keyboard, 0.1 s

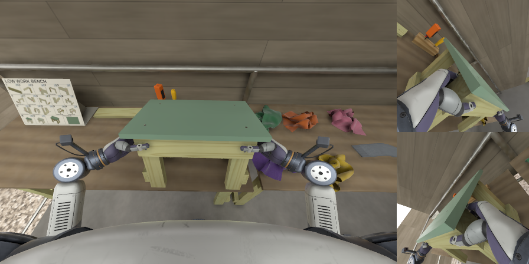R 154 386 259, -100 0 3, 3 23 97, 51, tips 21 12 127, 30 79 126, 4 77 125, -13 95 122, -28 96 106. L -175 386 263, 100 -1 0, -1 -21 -98, 50, tips 24 -18 126, 22 -83 127, 4 -81 126, -13 -95 121, -27 -96 106. Base. Head 0 52. Camera 701, 0 79 62, 100 0 0

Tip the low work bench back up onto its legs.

R> a1 s2 x15 L> f1 s2 x15
